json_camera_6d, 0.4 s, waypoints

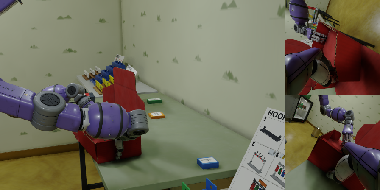R -99 224 1271, -10 90 43, -48 -42 77, 4, tips 16 33 124, 22 51 126, 3 51 124, -12 50 122. L -174 160 1508, 54 76 36, -35 -19 92, 0, tips 15 -36 124, 21 -49 125, 4 -51 123, -11 -49 121. Base. Camera 1305, -3 -98 -21
{"right": {"position": [-0.099, 0.224, 1.271], "rotation": [-0.873, 0.123, -0.472, -0.477, -0.421, 0.772], "gripper": 0.004, "thumb": [0.016, 0.033, 0.124], "index": [0.022, 0.051, 0.126], "middle": [0.003, 0.051, 0.124], "ring": [-0.012, 0.050, 0.122]}, "left": {"position": [-0.174, 0.160, 1.508], "rotation": [-0.767, 0.619, -0.169, -0.354, -0.188, 0.916], "gripper": 0.000, "thumb": [0.015, -0.036, 0.124], "index": [0.021, -0.049, 0.125], "middle": [0.004, -0.051, 0.123], "ring": [-0.011, -0.049, 0.121]}, "base": [0.000, 0.000, 0.000]}

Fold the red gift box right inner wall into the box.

{"right": {"position": [-0.099, 0.224, 1.272], "rotation": [-0.871, 0.130, -0.475, -0.492, -0.213, 0.844], "gripper": 0.000, "thumb": [0.017, 0.067, 0.108], "index": [0.018, 0.030, 0.114], "middle": [0.004, 0.044, 0.120], "ring": [-0.011, 0.043, 0.118]}, "left": {"position": [-0.175, 0.162, 1.509], "rotation": [-0.768, 0.618, -0.170, -0.354, -0.187, 0.916], "gripper": 0.000, "thumb": [0.018, -0.052, 0.118], "index": [0.020, -0.044, 0.123], "middle": [0.004, -0.051, 0.124], "ring": [-0.011, -0.043, 0.118]}, "base": [0.000, 0.000, 0.000]}
